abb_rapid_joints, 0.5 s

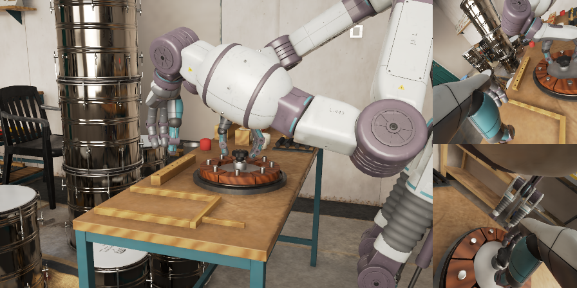R joints 71 12 -86 85 92 -101 -115, 473 98 90, 0 1 -100, -98 -18 0, 62, tips 21 17 153, 34 99 155, 9 99 154. L joints 16 35 9 110 58 -83 -32, 571 386 165, 0 0 -100, -76 64 0, 57, tips 21 -19 153, 34 -96 155, 9 -97 155. Torso joints 540. Camera 103 1283 390, 34 -91 -22, -94 -35 1
T_ROB_R: MoveAbsJ [71.1,11.8,-85.9,85.1,92.3,-100.8,-115.1], vmax, fine, tool0;
T_ROB_R: g_MoveTo 61.9;
T_ROB_R: Set_thumb [21.3,16.7,153.4];
T_ROB_R: Set_index [33.6,98.9,154.9];
T_ROB_R: Set_middle [9.0,99.0,154.4];
T_ROB_L: MoveAbsJ [15.8,34.9,8.8,110.1,57.9,-82.6,-32.3], vmax, fine, tool0;
T_ROB_L: g_MoveTo 56.5;
T_ROB_L: Set_thumb [21.4,-19.4,153.1];
T_ROB_L: Set_index [33.7,-96.2,154.7];
T_ROB_L: Set_middle [9.0,-96.6,154.6];
Set_torso [539.9];

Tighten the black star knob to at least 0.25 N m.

T_ROB_R: MoveAbsJ [71.4,11.3,-86.3,84.9,92.0,-101.5,-115.9], vmax, fine, tool0;
T_ROB_R: g_MoveTo 49.8;
T_ROB_R: Set_thumb [21.3,24.7,153.4];
T_ROB_R: Set_index [33.6,91.9,154.9];
T_ROB_R: Set_middle [9.0,92.0,154.4];
T_ROB_L: Set_thumb [21.3,-18.7,153.1];
T_ROB_L: Set_index [33.7,-96.1,154.7];
T_ROB_L: Set_middle [8.9,-96.7,154.6];
